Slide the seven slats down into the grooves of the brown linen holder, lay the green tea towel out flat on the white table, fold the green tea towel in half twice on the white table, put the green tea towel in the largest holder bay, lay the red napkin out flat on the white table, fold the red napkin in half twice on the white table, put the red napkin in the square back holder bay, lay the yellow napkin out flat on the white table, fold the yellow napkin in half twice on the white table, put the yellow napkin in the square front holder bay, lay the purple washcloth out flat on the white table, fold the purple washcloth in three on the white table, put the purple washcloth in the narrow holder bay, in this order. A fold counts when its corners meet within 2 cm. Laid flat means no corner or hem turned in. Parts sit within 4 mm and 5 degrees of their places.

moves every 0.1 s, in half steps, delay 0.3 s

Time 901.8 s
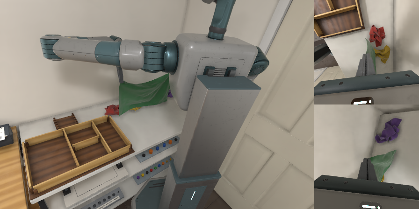C534 R550639582444565551540575448002e615653491 L456640511512599509446499584002e398565437

R533552460494490485500e531510479 L531552456500512503500
R533550457494488485500e530508480 L531552456499512504500
R533550457494488485500 L532550454498512503500
R536548457494488485500 L534546455498514503500
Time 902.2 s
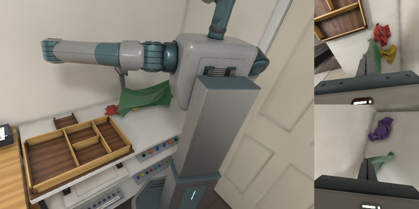C534 R554649576445571545549570449002e622655487 L461649505511599508452498588002e398569436

R536548457494488485500 L535546454499514502500
R534546455492486484500 L537544455500514503500
R534548455492486484500 L535546454500514503500
R534548455492486484500e532500484 L534546455500514503500
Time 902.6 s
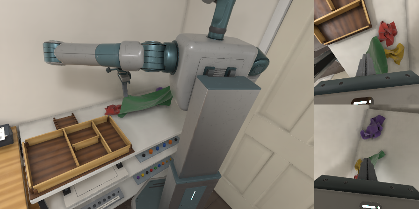C534 R560657569449577539559564450002e628656483 L466658498510599506458498591002e399572437

R534546455492486484500e531502483 L534546455498514503500
R534546455493486482500e529500482 L534544455498514503500
R535546454493486482500e531500483 L534544455499514504500
R535546454494486485500 L532546454500514503500
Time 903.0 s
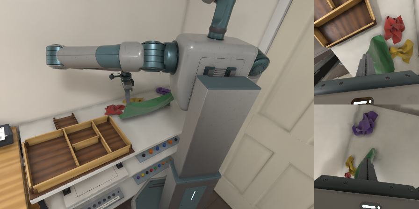C534 R565666562454583532568556453002e635656480 L472666490509599506466498594002e400577438

R535544454494486485500 L534546453500514503500
R535546454492486484500 L532546454500514503500
R535546454492486484500 L535546454498514503500
R537546455492488484500 L535546454498514503500
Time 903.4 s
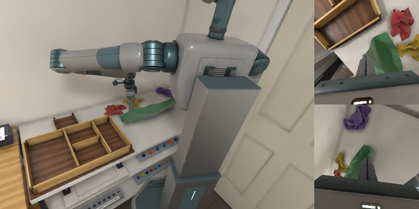C534 R570674555460588525577547457002e640657477 L477674483507600504474498597002e401583440

R537546455492488484500e526500479 L534546455499514504500
R534546455493486482500 L532546454500514503500
R534546455493486482500 L532546454500514503500
R534548453495486484500 L534546453499514502500
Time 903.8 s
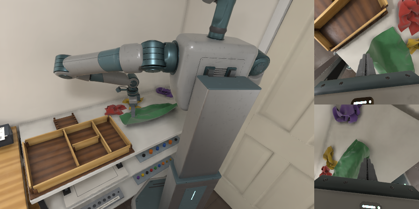C534 R576682547466592519584538461002e646656474 L483682476506600503482498598002e404590442

R535546454494488485500 L534546455500514503500e525546517
R534546455494486485500 L534546455499514504500
R534546455492486484500 L532546454499514504500
R534546455492486484500e519496482 L532544454499514504500
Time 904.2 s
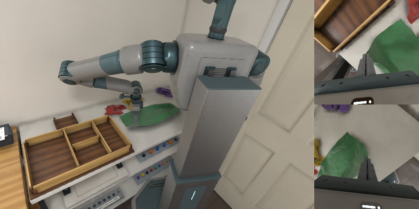C534 R582690540475596513590528467002e651656470 L488690468505600502490498599002e407598444

R534546455492488484500e517498481 L534546453499514502500
R532546454494488485500e516498479 L532546454500514503500
R534546453495486484500 L532546454500514503500
R534546455495486484500 L532544454500514503500
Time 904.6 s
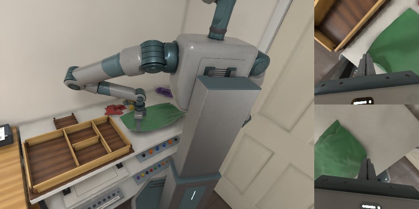C534 R587697534482598508594520472002e655655467 L493698462503600502497499600002e412606446

R533544457495486484500 L533544457499512502500
R530542460494488485500 L532542459499512502500
R524534465494490488500 L525532467499510502500
R518524476496494492500 L518524476500508503500
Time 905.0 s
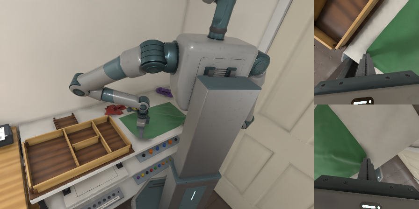C534 R593706525491600503598509480002e658655464 L499707454501600501506499600002e417615446

R511512486 L511512486
hold
hold
R501500498 L500500497
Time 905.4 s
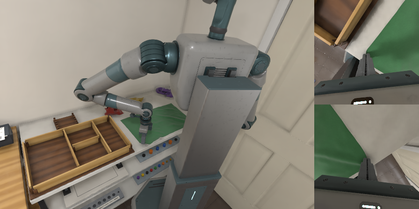C534 R597713520499600500599501486002e661654462 L503713448500600500512500599002e422621446

hold
hold
hold
hold
R498500499 L500500500
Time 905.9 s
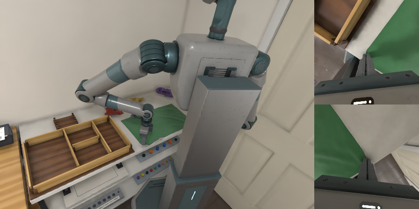C534 R598713519499600500599501486002e661654462 L504714447500600501513499599002e423622446

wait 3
R504498498500500500514 L500498497500500500514
R505496496500500500513 L499498494500500500513
R507496498 L499496492
R510494497500500500509 L500496490500500500509
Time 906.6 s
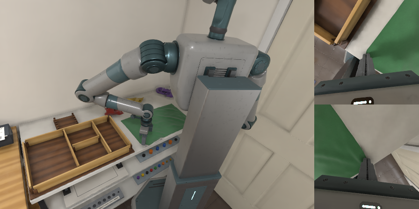C534 R597714519499600500599501486003e661654462 L504714447500600501513499599002e423622446

R510494497 L500494490
R510494497500500500509e501500496 L500494490500500500517
R510496497 L500494490
R510494497500500500503 L500494490500500500503
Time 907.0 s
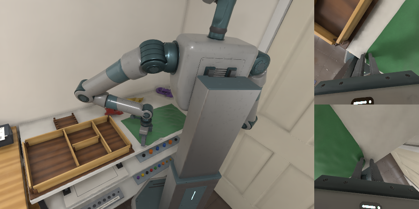C534 R599713519499600500599500486024e662654462 L503713446500600500513500599024e422622445

R510484497 L500484490
R508472496 L500472490
R507458498 L500458493
R505450496 L500450493
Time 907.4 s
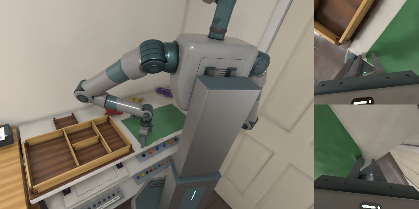C534 R600712519499600499599500486036e662653461 L503712445500600500513500599036e422622445

R504450498 L499450494
R504456498 L501456496
R503470500e508492519 L500472497
L501486498
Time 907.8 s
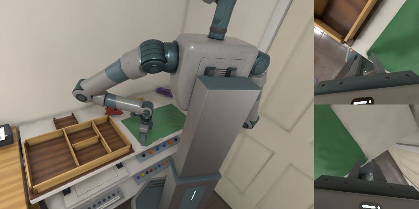C534 R601705518499600500599501486036e664653462 L503706444500600500513500599036e421620444

hold
hold
hold
hold
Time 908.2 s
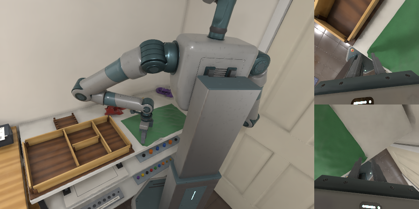C534 R601701519500600500599500486036e665651465 L503701444500600500513500599036e420619444

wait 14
R498508499 L501508498e503500510
R496520499 L502518501
R493530500 L502530504
R493536500 L502534504
R493538500 L500538503
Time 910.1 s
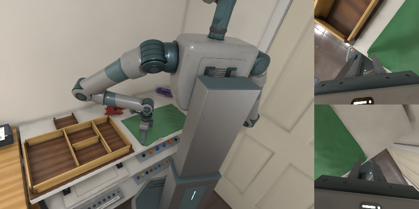C534 R601702519500600499599500486036e665651465 L503702443500600500513500599036e420619444

R493538500 L500536503
R494532501 L500532503
R496528499 L500528500
R498522499 L501524498
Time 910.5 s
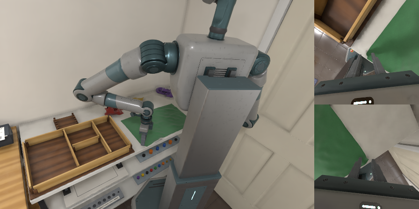C534 R600708519500600499599500486036e664652464 L503708444499600500513500599036e421620445

R501520498 L501518496
R504514498 L502512491
R510508497 L500506487
R511502498 L499502484
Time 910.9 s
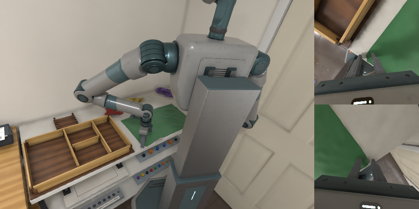C534 R599713519500600499599500486036e664653464 L503713445499600500513500599036e422622445

R511500498 L499500482
R510498497 L499500482
R510500497e503500492 L497500480
R511500496 L499502482
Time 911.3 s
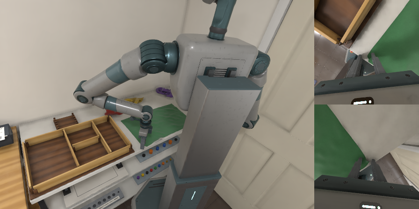C534 R600714519500600499599500486036e664652463 L503714443500600500513500599036e422622443

R511502496 L498502483
R512502497 L498502486
R511502498 L498502489
R511502498 L500502490
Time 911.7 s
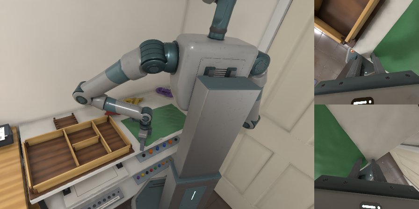C534 R602714519499600499599500486036e665652462 L503714440500600500513500599036e422623441

R511504498 L500502490
R512504497 L498502489
R512502497 L498500489
R511498496 L498496489
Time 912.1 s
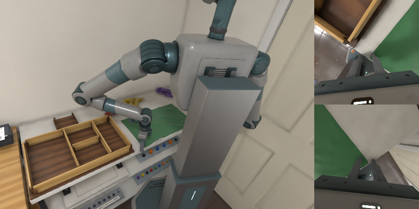C534 R603715518499600499599501486036e667652461 L502715438500600501513499599036e422623440

R510492497 L500490490
R507480498 L502478494
R504468498 L502466497
R501458498 L501460498
